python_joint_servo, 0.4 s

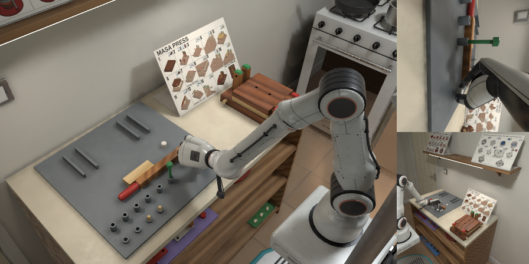R joints -31 14 135 -130 46 73, 592 118 28, 45 -62 -64, 81 58 0, 7, tips 21 45 177, 22 85 179, 9 62 105, -14 57 94, -30 56 84. Torso joints 480. Base. Camera -72 761 1070, 51 -50 -71, -70 -72 1
arm.servo_j([-0.537, 0.238, 2.361, -2.268, 0.796, 1.279])
arm.gripper.move(0.007)
arm.move_thumb(0.021, 0.045, 0.177)
arm.move_index(0.022, 0.085, 0.179)
arm.move_middle(0.009, 0.062, 0.105)
arm.move_ring(-0.014, 0.057, 0.094)
arm.move_little(-0.030, 0.056, 0.084)
torso.move(0.480)
base.move(0.000, 0.000, 0.000)

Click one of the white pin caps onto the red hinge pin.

arm.gripper.move(0.000)
arm.move_thumb(0.023, 0.067, 0.169)
arm.move_index(0.025, 0.064, 0.171)
arm.move_middle(0.009, 0.062, 0.098)
arm.move_ring(-0.014, 0.057, 0.088)
arm.move_little(-0.029, 0.057, 0.079)
